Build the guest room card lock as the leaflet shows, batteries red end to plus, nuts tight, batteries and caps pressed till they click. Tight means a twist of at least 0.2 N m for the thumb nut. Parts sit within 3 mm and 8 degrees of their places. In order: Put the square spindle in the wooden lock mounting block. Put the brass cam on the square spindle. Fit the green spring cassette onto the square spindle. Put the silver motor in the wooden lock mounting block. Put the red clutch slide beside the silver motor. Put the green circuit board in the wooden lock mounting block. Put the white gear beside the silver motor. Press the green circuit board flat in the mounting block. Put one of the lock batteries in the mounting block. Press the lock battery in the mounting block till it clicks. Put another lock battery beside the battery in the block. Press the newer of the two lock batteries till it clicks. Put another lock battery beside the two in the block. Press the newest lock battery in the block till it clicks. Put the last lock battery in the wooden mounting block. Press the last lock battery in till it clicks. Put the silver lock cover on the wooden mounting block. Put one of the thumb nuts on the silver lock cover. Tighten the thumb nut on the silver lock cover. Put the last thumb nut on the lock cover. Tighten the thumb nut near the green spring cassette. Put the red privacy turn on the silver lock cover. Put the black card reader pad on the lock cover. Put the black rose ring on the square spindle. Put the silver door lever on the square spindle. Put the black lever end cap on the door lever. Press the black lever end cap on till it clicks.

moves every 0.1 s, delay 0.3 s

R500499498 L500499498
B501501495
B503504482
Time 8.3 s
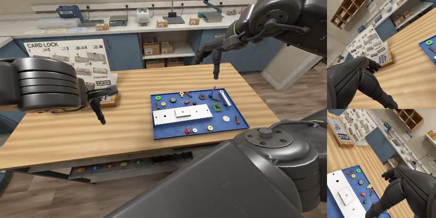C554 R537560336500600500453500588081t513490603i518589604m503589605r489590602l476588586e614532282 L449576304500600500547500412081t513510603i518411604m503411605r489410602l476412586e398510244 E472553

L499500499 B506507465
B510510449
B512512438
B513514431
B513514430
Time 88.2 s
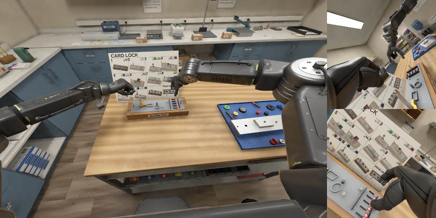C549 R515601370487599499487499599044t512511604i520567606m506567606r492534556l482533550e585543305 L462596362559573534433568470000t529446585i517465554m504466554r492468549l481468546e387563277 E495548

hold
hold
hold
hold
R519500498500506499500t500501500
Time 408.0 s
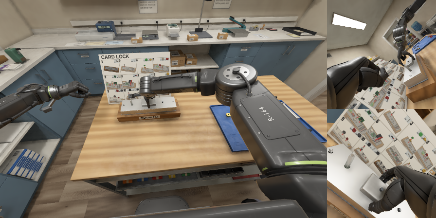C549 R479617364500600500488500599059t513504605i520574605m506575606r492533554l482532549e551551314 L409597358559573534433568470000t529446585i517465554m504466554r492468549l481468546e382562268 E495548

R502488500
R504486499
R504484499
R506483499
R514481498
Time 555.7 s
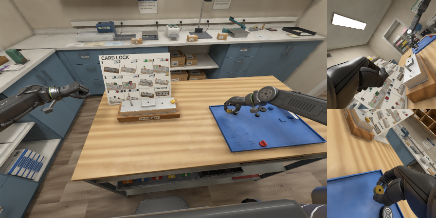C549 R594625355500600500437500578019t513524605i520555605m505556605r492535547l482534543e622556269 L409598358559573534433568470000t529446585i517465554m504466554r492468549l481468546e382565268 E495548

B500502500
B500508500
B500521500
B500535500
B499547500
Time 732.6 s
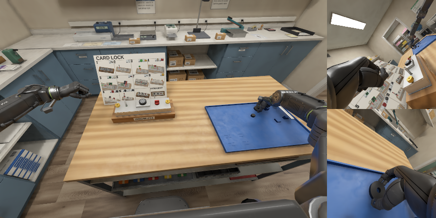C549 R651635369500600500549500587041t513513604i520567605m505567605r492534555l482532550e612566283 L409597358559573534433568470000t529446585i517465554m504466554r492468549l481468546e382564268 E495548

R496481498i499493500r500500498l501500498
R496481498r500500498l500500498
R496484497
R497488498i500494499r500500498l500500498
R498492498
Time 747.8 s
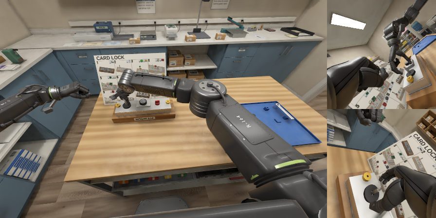C549 R449610361500600502436499576053t513506605i520572606m505572605r492534556l482533550e533561311 L409598358559573534433568470000t529446585i517465554m504466554r492468549l481468546e382564268 E495548

R526486495500493500500
R541493493500490500500
R551496492499488500500
R554497492499487500500
R555497492498487500500e555500500
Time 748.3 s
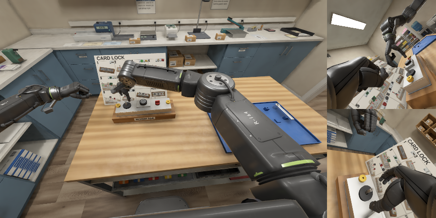C549 R453602360500600502432498574053t513506605i520572606m505572605r492534556l482533550e537557313 L409598358559573534433568470000t529446585i517465554m504466554r492468549l481468546e383565268 E495548

R554497491498487500500
R554497491498486499500
R557500491499486499500
R562503491499484499500
R568506492499483500500
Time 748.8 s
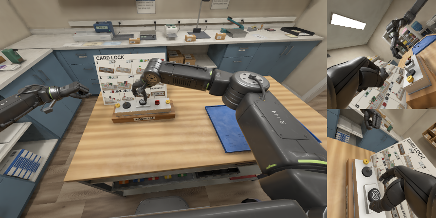C549 R473600357499600501421499561053t513506605i520572606m505572605r492534556l482533550e560556314 L409598358559573534433568470000t529446585i517465554m504466554r492468549l481468546e382564268 E495548

R572507494499483500500
R573508495499483500500e552509476
R572509494499483500500e547508475
R571511492499482500500e542508474
R571511492499482500500
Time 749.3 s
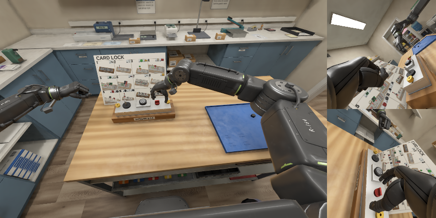C549 R496602354500600501410500544053t513506605i520572606m505572605r492534556l482533550e582560308 L409598358559573534433568470000t529446585i517465554m504466554r492468549l481468546e382564268 E495548

R572511494500482500500
R573511495500482500500
R569511497500484499500
R561512499499487499500
R552514500499490499500
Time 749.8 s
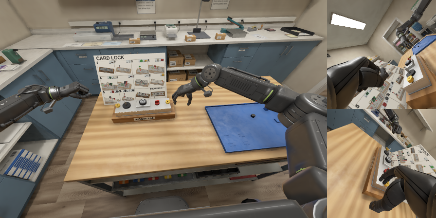C549 R527606352499600501402499518053t513506605i520572606m505572605r492534556l482533550e600563297 L409598358559573534433568470000t529446585i517465554m504466554r492468549l481468546e382565268 E495548

R547515501499492500500
R544515501500492500500e506502494
R543513503500492500500
R541512503500493499500
R537510502500494499500
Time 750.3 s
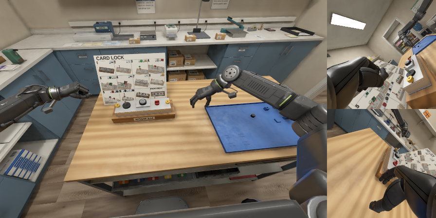C549 R550612352499600500400499502053t513506605i520572606m505572605r492534556l482533550e608566289 L409598358559573534433568470000t529446585i517465554m504466554r492468549l481468546e382565268 E495548

R531509500500495499500e501498500
R524506499e501496500
R517504499500497500500e500494501
R511502499e499495502
R507501499
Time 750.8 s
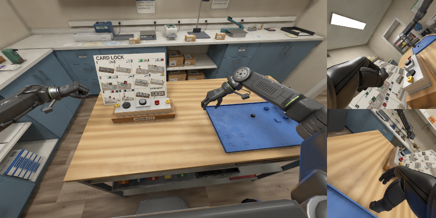C549 R565616353500600500400500493053t513506605i520572606m505572605r492534556l482533550e609566287 L409597358559573534433568470000t529446585i517465554m504466554r492468549l481468546e382564268 E495548

R503500499
hold
hold
hold
hold
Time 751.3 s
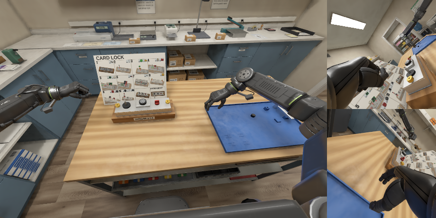C549 R568617353500600500400499491053t513506605i520572606m505572605r492534556l482533550e610564287 L409598358559573534433568470000t529446585i517465554m504466554r492468549l481468546e382564268 E495548

hold
R499500499
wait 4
B500496500
B500488500
B500479500
B500470500
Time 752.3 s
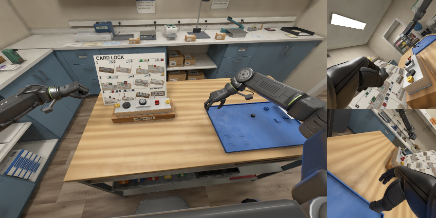C549 R568617353500600500400500491053t513506605i520572606m505572605r492534556l482533550e610564287 L409598358559573534433568470000t529446585i517465554m504466554r492468549l481468546e382564268 E495548

B500461501
B501454501
B501448501
B500442500
B500436501
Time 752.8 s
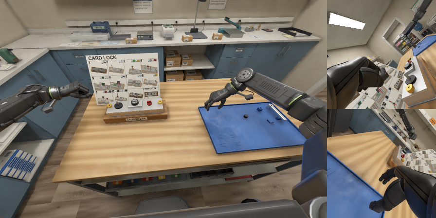C549 R569617353500600500400500491053t513506605i520572606m505572605r492534556l482533550e608564287 L409598358559573534433568470000t529446585i517465554m504466554r492468549l481468546e380564268 E495548

B500432501
B501430501
B501429500
B501428500
B500428501
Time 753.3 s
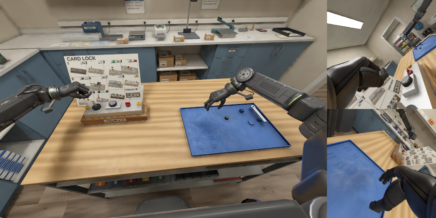C549 R568617353500600500400500491053t513506605i520572606m505572605r492534556l482533550e606564287 L409598358559573534433568470000t529446585i517465554m504466554r492468549l481468546e378564268 E495548

B500430501
B500434501
B500438501
B500443501
B501449500
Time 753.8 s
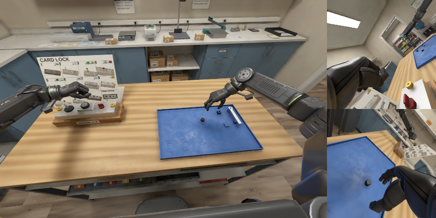C549 R568617353499600500400499491053t513506605i520572606m505572605r492534556l482533550e606564287 L409597358559573534433568470000t529446585i517465554m504466554r492468549l481468546e378564268 E495548

B501456500
B500464500
B500472501
B500481500
B500490500
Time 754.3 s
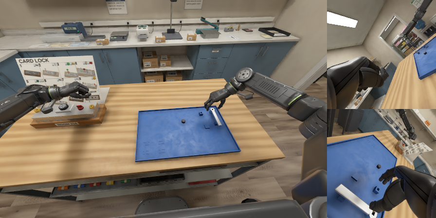C549 R568617353499600500400499491053t513506605i520572606m505572605r492534556l482533550e607564287 L409597358559573534433568470000t529446585i517465554m504466554r492468549l481468546e379564268 E495548

hold
hold
hold
hold
hold
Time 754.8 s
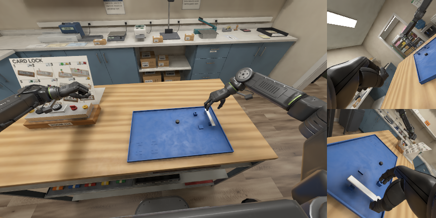C549 R568617353499600500400499491053t513506605i520572606m505572605r492534556l482533550e609564287 L408597358559573534433568470000t529446585i517465554m504466554r492468549l481468546e381564268 E495548

hold
hold
hold
R499509499t500503500i500498500m500497500
R498519498t500509500i500492500m500491500
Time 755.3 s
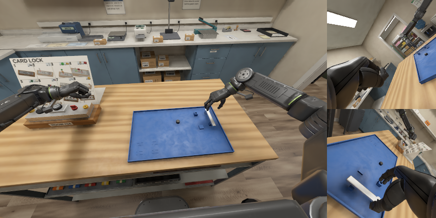C549 R568617353499600500400499491053t513506605i520572606m505572605r492534556l482533550e609564287 L409597358559573534433568470000t529446585i517465554m504466554r492468549l481468546e381564268 E495548

R498527497t500502500i500500499m500499500
R498528496500500499500t500506499i500498499m500497499r500500499
R499523497t500503500i500496500m500496500r500501500
R499518497t500504500i500495500m500495500r500501500
R500514498t500504500i500495500m500496500r500500501
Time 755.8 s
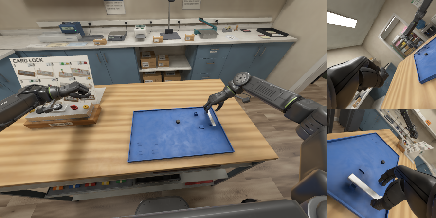C549 R568623353499600500400499491044t513511605i520568605m505568605r492534556l482533550e609566287 L409598358559573534433568470000t529446585i517465554m504466554r492468549l481468546e382564268 E495548

R500511498t500502500i500499500m500499500r500499500
R500507499t500506499i500497500m500497499r500500499
Rt500500501i500500501m500499500r500500499
Rt500504500i500497500m500497500
Rt500498500i500499500m500500501r500500501
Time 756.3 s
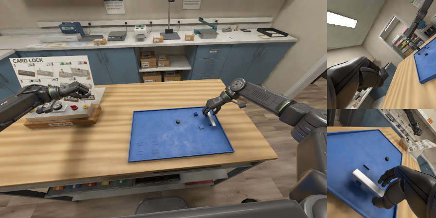C549 R567630352500600500400500491034t513517604i520563605m505563605r492534556l482533550e608570288 L409598358559573534433568470000t529446585i517465554m504466554r492468549l481468546e382564268 E495548

Rt500499500
Rm500501500
Rt500504500i500495500m500494500
Rt500505500m500494500
Rt500505500i500495500
Rt500505500i500495500m500494500
Rt500504500i500495500m500494500
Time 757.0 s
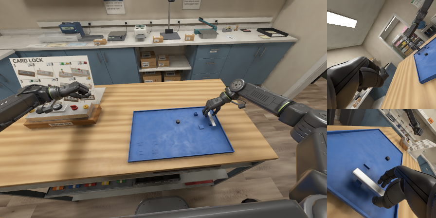C549 R567631352500600500400500491029t513518605i520560605m505560605r492534556l482533550e608570288 L409598358559573534433568470000t529446585i517465554m504466554r492468549l481468546e382564268 E495548

Rt500504500i500495500m500494500
Rt500500499i500494500m500500499
Rt500504499i500498499m500497498
Rt501513496i499495498m500493497r500500498l501500499
Rt502521493i499493497m499490496l501500498
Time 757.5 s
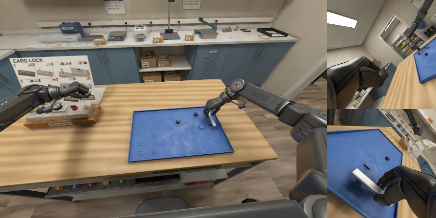C549 R567631352500600500400500491016t513524605i520552606m505552606r492534556l482533550e608570288 L409598358559573534433568470000t529446585i517465554m504466554r492468549l481468546e382564268 E495548

Rt502522492i498491497m499489496r500500497
Rl501500498
Rr500500498l500500498
Ri499490496r500500498
Rt502520493m500489495r500500498l500500498
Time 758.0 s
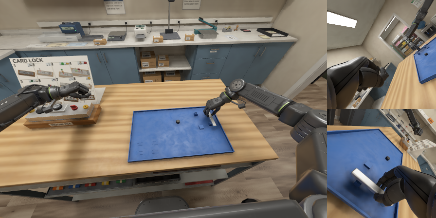C549 R567631352500600500400500491013t513525604i520551605m505551605r492534554l482533548e608570288 L409598358559573534433568470000t529446585i517465554m504466554r492468549l481468546e382564268 E495548

hold
Rr500500498l500501498
R500496498
R500493498
R500490498i498491497r500501498l500501499
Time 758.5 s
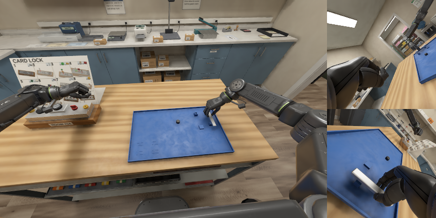C549 R567631352500600500400500491013t513525604i520551605m506551606r492534551l482533545e608570288 L409598358559573534433568470000t529446585i517465554m504466554r492468549l481468546e382564268 E495548

R499489499
R498484499
R497478498
R497476498r499501499
R498478498
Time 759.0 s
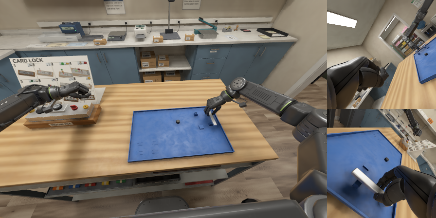C549 R567628352500600500400500491013t513525604i519551605m506551606r492535548l482535543e608569287 L409597358559573534433568470000t529446585i517465554m504466554r492468549l481468546e382564268 E495548

R498482499e500491502
R499485500
R500489500
R501492499
hold
